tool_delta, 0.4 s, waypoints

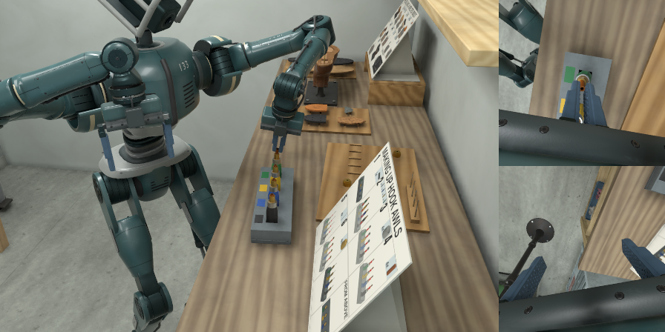R -230 450 855, 8 99 -12, 93 -4 37, 110. L 70 606 1202, -10 96 27, 98 15 -15, 7. Base. Camera 1565, -1 48 87, 100 2 0

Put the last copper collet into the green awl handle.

R500500500 L503498503487479500493 B500500500
